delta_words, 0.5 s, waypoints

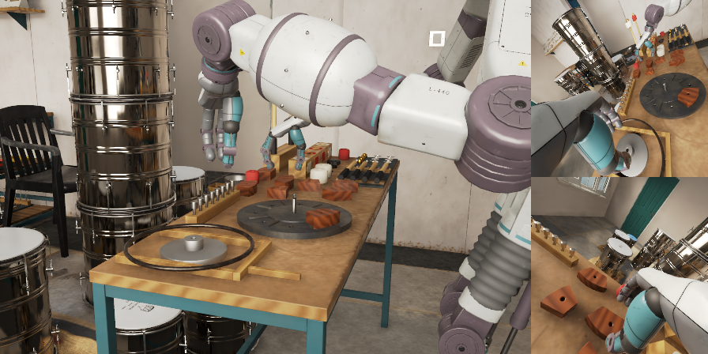R 61 316 1587, 1 100 0, -97 1 24, 68, tips 22 14 153, 30 103 155, 6 103 155. L -80 175 972, 0 100 0, 33 0 -94, 50, tips 21 -23 153, 29 -93 154, 6 -93 154. Camera 390, 0 22 98, 100 -1 0

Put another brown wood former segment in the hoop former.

R down 44 away 1 tipaway 0 close 2t500500500i500497500m500498500 L right 1 open 1t500500500i500501500m500500500
